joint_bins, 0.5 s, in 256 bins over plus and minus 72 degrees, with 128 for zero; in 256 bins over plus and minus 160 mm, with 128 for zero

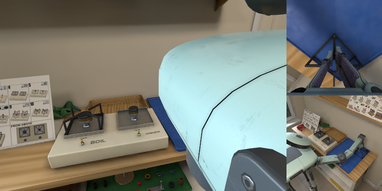R joints 51 103 -80 56 -85 106 -132, 820 -242 80, 0 0 -100, 66 76 0, 6. Torso joints 580. Base. Camera 6 233 443, 91 -13 -39, -15 -99 -4

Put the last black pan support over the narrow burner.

127 130 129 125 129 130 127 0 128 128 128 128
